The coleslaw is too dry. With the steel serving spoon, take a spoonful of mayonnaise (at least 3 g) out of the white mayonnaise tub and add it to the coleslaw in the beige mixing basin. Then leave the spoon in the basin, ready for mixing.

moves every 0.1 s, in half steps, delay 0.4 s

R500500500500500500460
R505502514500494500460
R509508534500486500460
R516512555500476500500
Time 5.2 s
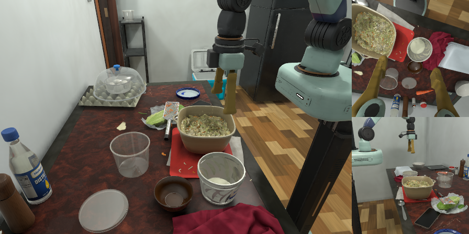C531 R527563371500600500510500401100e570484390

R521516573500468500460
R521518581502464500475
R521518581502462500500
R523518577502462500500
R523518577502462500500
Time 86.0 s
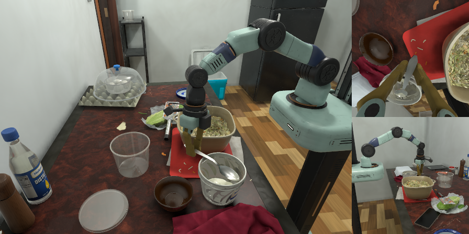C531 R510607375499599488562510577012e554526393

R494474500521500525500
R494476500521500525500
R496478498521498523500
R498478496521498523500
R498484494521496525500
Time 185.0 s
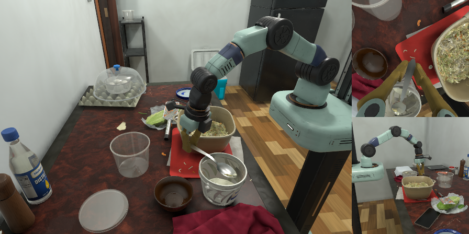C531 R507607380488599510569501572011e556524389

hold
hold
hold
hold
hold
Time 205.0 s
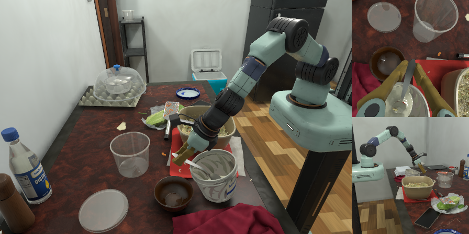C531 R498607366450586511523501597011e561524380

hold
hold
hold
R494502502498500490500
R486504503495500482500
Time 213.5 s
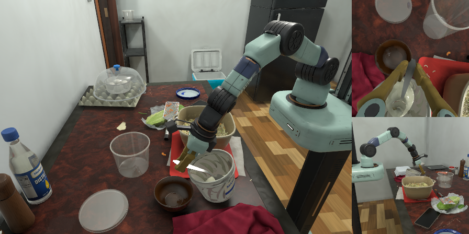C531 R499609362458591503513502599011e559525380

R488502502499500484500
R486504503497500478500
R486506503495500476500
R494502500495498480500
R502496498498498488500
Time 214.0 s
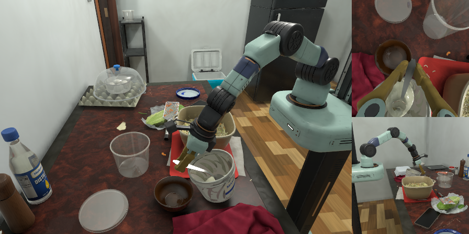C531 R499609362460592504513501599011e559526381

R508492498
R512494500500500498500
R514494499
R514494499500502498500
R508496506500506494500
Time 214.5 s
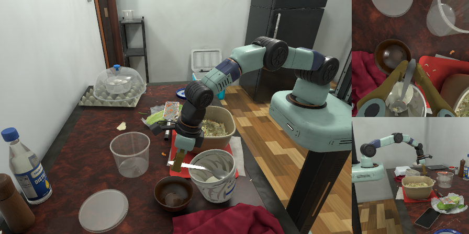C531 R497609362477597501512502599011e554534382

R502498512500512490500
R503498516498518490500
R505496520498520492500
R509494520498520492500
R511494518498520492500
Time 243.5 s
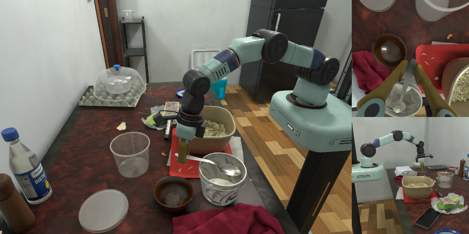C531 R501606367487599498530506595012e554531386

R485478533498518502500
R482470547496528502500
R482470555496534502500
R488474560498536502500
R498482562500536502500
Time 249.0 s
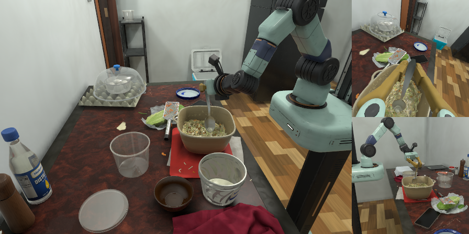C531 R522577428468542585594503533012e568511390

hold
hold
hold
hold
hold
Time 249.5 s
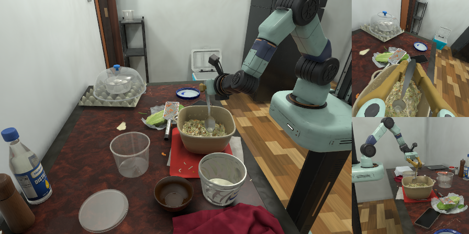C531 R522577428468542585594503533012e568511390

hold
hold
hold
hold
hold
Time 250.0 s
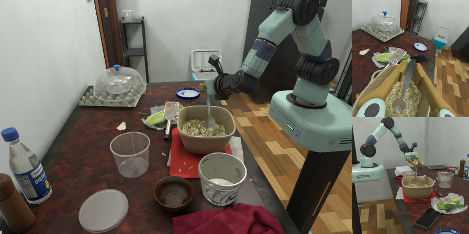C531 R522577428468542585594503533012e568511390

hold
hold
hold
hold
hold
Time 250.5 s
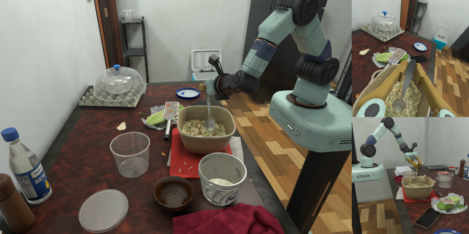C531 R522577428468542585594503533012e568511390

hold
hold
hold
hold
hold
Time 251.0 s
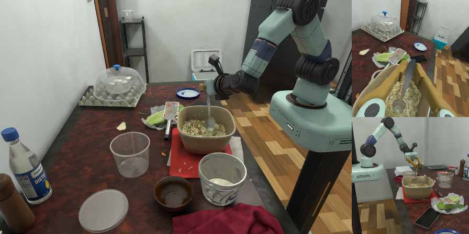C531 R522577428468542585594503533012e568511390

hold
hold
hold
hold
hold
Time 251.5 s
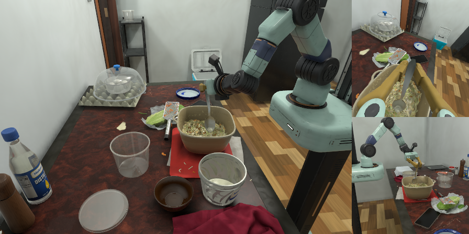C531 R522577428468542585594503533012e568511390

hold
hold
hold
hold
hold
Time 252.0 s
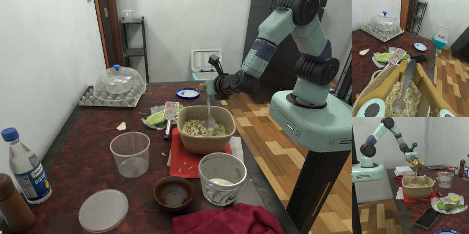C531 R522577428468542585594503533012e568511390

hold
hold
hold
hold
hold
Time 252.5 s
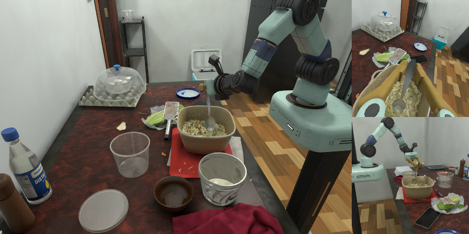C531 R522577428468542585594503533012e568511390

hold
hold
hold
hold
hold
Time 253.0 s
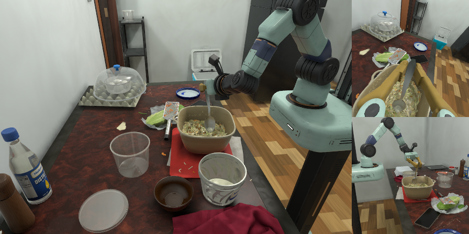C531 R522577428468542585594503533012e568511390

R502486492508500502500
R505472482516500505500
R509460470524500507500
R511452464530502507500
R511452462530502509500
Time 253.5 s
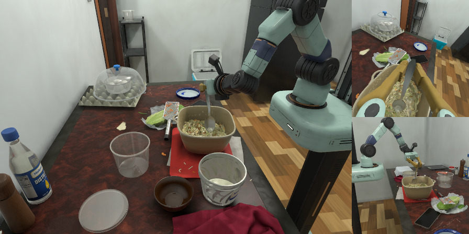C531 R522577428468542585594503533012e568511390

R509456464528502509500
R505474478518500505500
R502498494508500502500
R500538502
R500566502
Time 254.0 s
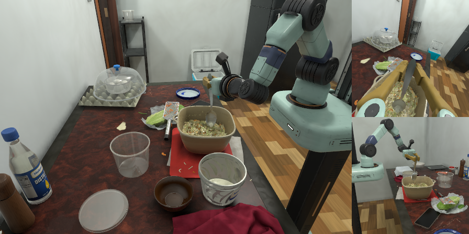C531 R524566420467521592594501534012e569513383

R500534500
R500484500
R502474502
R502488502
hold
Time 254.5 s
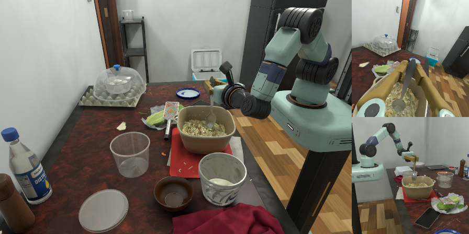C531 R525570417467511594594501533012e565520378

hold
hold
hold
hold
hold
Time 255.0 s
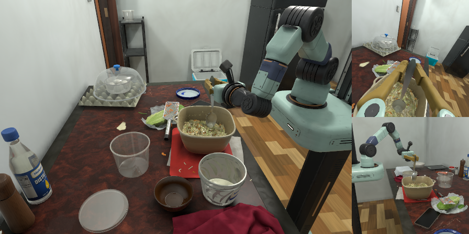C531 R525568417467512593594501534012e567518379

hold
hold
hold
hold
hold
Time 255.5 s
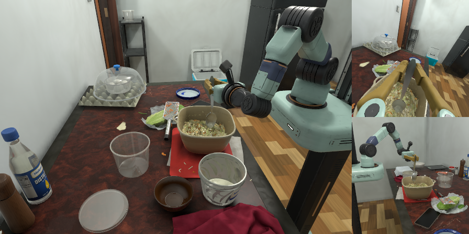C531 R525568417467512593594501534012e567518379

hold
hold
hold
hold
hold
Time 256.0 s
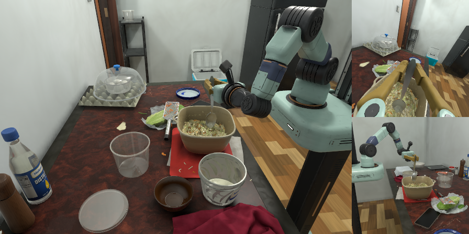C531 R525568417467512593594501534012e567518379

hold
hold
hold
hold
hold
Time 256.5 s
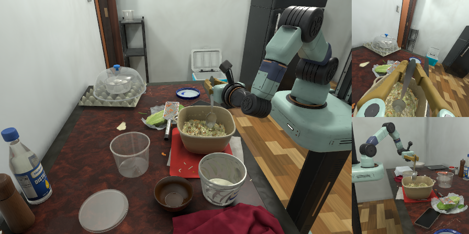C531 R525568417467512593594501534012e567518379

hold
hold
hold
hold
hold
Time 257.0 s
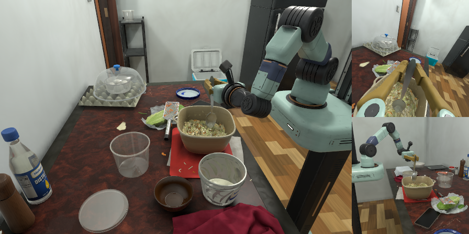C531 R525568417467512593594501534012e567518379

hold
hold
hold
hold
hold
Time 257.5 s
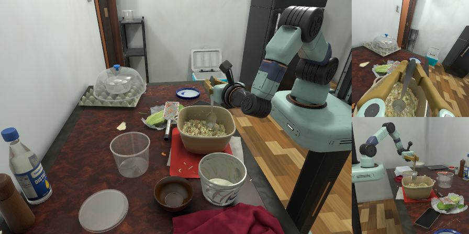C531 R525568417467512593594501534012e567518379

hold
hold
hold
hold
hold
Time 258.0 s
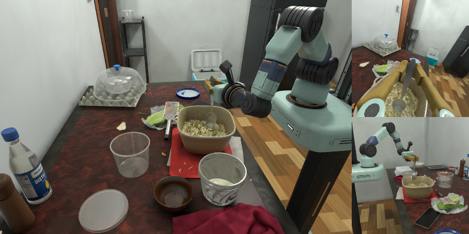C531 R525568417467512593594501534012e567518379

hold
hold
hold
hold
hold
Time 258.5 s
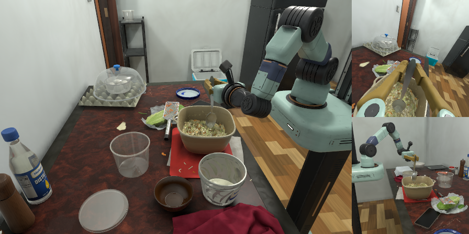C531 R525568417467512593594501534012e567518379

hold
hold
hold
hold
hold
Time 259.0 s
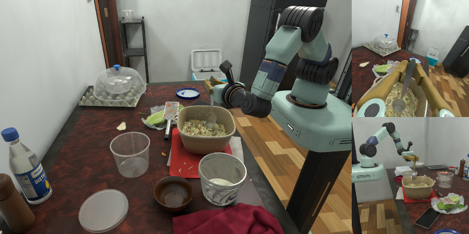C531 R525568417467512593594501534012e567518379

hold
hold
hold
hold
hold
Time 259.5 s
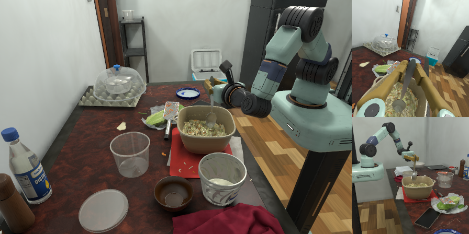C531 R525568417467512593594501534012e567518379

hold
hold
R490506512496500500500
R481514527492502498500
R473520539488502496500
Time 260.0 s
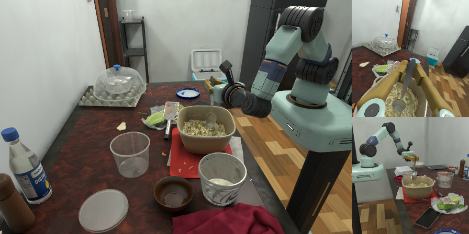C531 R525568417467512593594501534012e567518379

R468526545486502497500
R466528547486502497500
R466530547486500497500
R468534545484500497500
R472538541484500497500
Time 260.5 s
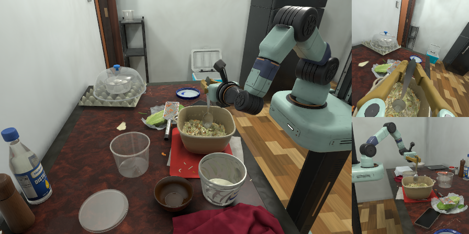C531 R522570422468517593595501532012e564518382

R479542531488500496500
R489546516492500496500
R498542498
R505530480
R509510462502500502500
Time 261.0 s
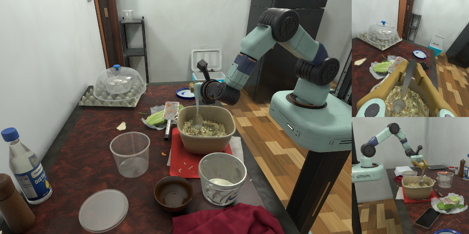C531 R513579435471530591595503530012e559520391

R510488454506500502500
R508470458508500502500
R507458470508500502500
R504452488502500502500
R500454502496500500500
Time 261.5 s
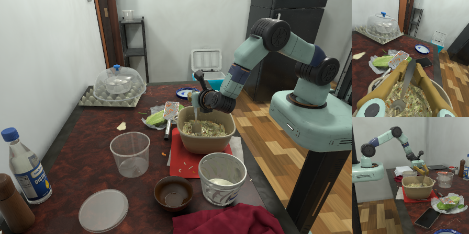C531 R513588433471533590595503530012e556525389

R498464508494502498500
R498476508496502498500
R498488504
hold
R500498500
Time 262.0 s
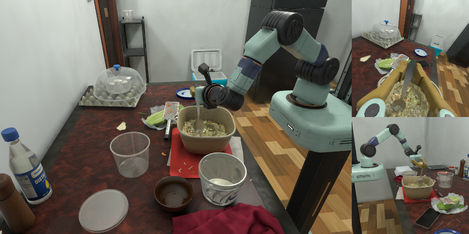C531 R514577426470530591595503531012e561520386

hold
hold
hold
hold
hold
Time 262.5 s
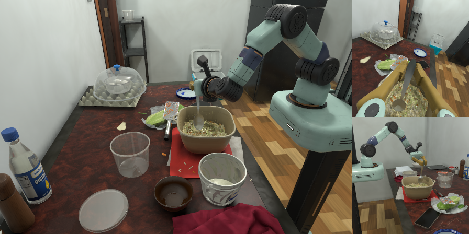C531 R514574427471532590595502530012e562517388

hold
hold
hold
hold
hold
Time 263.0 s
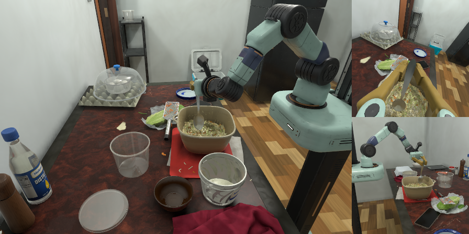C531 R514574427471532590595502530012e562517388

R498484498494492498500
R496468496488482496500
R498454490486476497500
R495452478486470497500
R492462452488466494500
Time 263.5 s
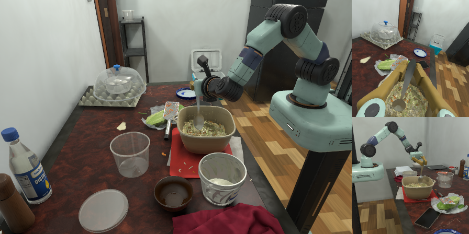C531 R514574427471533590595502530012e563515388

R493476426490466494500
R494488406492466496500
R494496394494464496500
R494502390496464496500
R496504390496466496500
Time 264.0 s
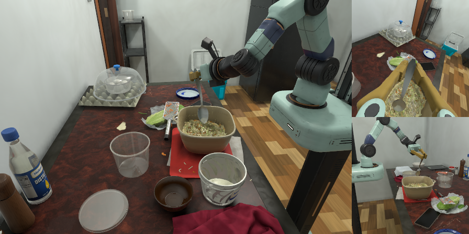C531 R512563421452544576586504551012e576505393

R496508390496466496500
R494514390496464496500
R490528398494462494500
R487544410494462492500
R477566433494462490500
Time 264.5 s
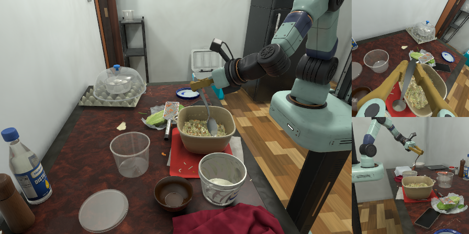C531 R511562394433549556566504575012e582503388

R470586455494464488500
R469598471493464486500
R471600481493466486500
R477584487494472488500
R486562491496480490500
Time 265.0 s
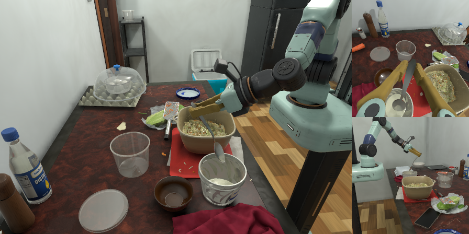C531 R507571369422554530538505592012e580507381

R494534494
hold
hold
hold
R500502502
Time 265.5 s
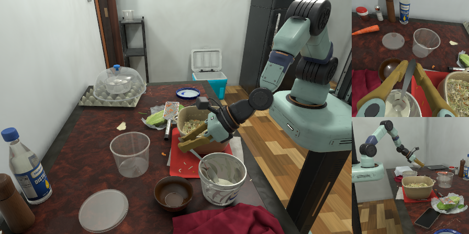C531 R500593364423563506513506599012e569515379

hold
hold
hold
hold
hold
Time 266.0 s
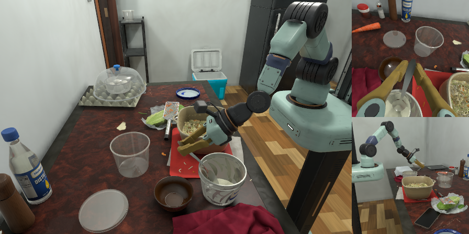C531 R500595364423564505512507599012e569516379

hold
hold
hold
hold
R505508484502486502500
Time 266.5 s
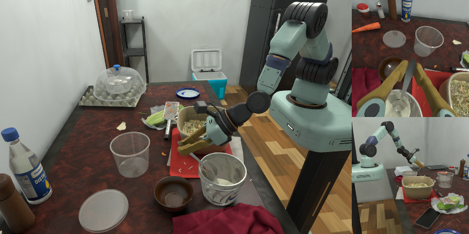C531 R500595364423564505512506599012e569516379

R511518470504476504500
R513522475502482504500
R510520492
R494518500500498490500
R478518505499500476500
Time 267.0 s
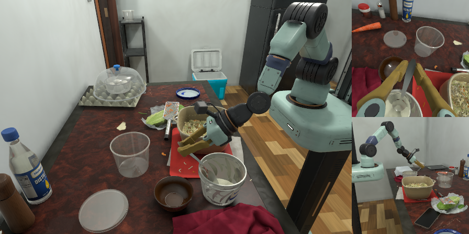C531 R501596363423563503509506599012e568516379

R470516505499500472500
R472516503499500476500
R476516501497500478500
R480516501497500478500
R480514501499498480500
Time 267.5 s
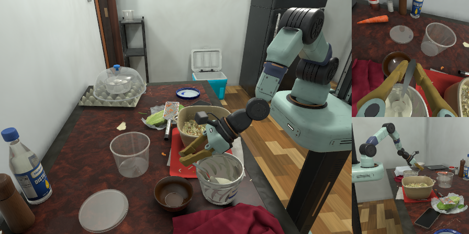C531 R500601360427568498501505600012e566519378

R482514501499498480500
R486516501499500480500
R498516498497498480500
R512514498497498480500
R518512497499500482500
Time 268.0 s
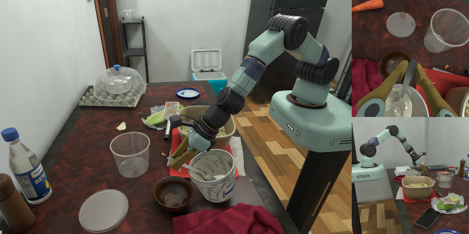C531 R494606361443582496503506600012e560523381

R520512499499500482500
R520510499499500484500
R516508499499500486500
R504506500499500486500
R492504502499500484500
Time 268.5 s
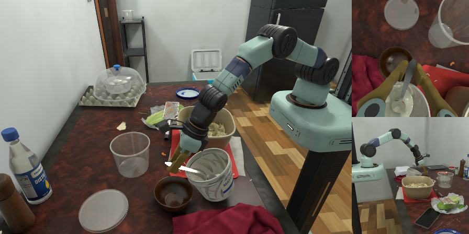C531 R494609360458591495504507600012e557528382

R490500500497500482500
R494498500497500486500
R502494500500500492500
R508490500
R514488499500500502500
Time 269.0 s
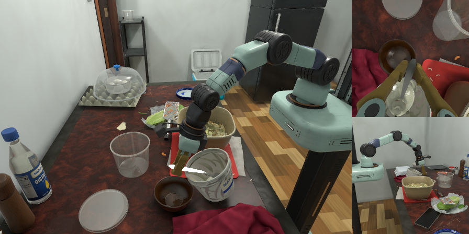C531 R496611360473596494505507600012e553535383

R516490499
R516492499
R512496502500500496500
R506498510500508492500
R501496518500518490500
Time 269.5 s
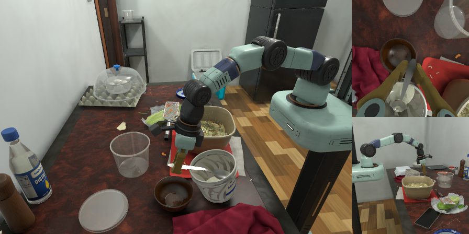C531 R497609360478597493505508600012e554534383

R503496524500526490500
R507494528498528492500
R511492528498528492500
R513492526500526492500
R509496516500518496500
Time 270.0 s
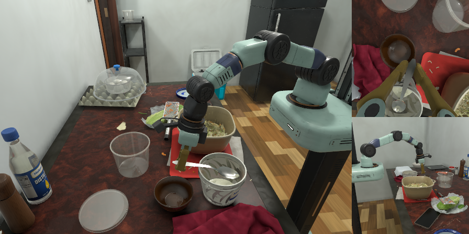C531 R500608362481598494511508599012e554532384

R502500506500506498500
R500500502
hold
hold
hold
